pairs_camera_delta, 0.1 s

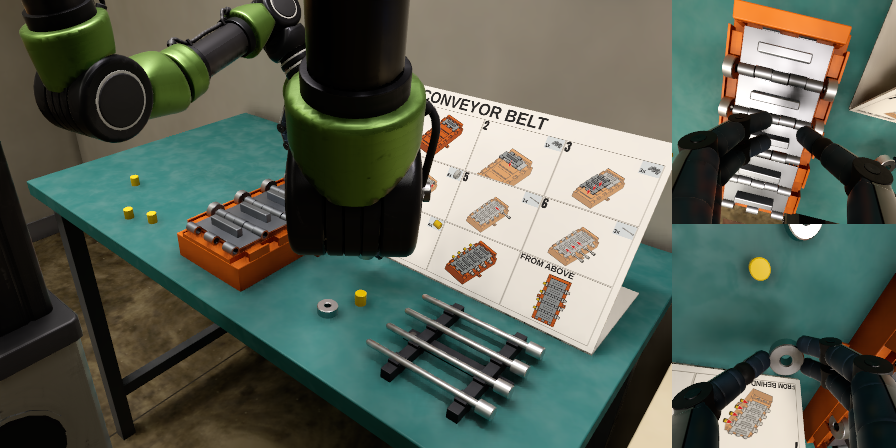R 51 37 897, -19 72 67, -94 -32 8, 24, tips 0 -20 144, 12 20 146, -12 21 146. L -48 -129 996, -1 80 60, 82 35 -45, 22, tips 0 20 145, 12 -19 146, -12 -19 146. Base. Camera 1379, 0 -87 -50

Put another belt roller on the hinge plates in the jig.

R: position x=+0 y=-19 z=-29 rotation rx=+19.8 ry=-17.0 rz=-1.7 grip=-15 thumb thumb_x=+0 thumb_y=+10 thumb_z=-3 index index_x=+0 index_y=-8 index_z=-2 middle middle_x=+0 middle_y=-9 middle_z=-3 | L: position x=+31 y=+27 z=-52 rotation rx=-12.7 ry=+8.6 rz=-0.3 grip=+2 thumb thumb_x=+0 thumb_y=+1 thumb_z=+0 index index_x=+0 index_y=-1 index_z=+0 middle middle_x=+0 middle_y=-2 middle_z=+0 | base forward=+0 left=+0 turn_left=+0.0
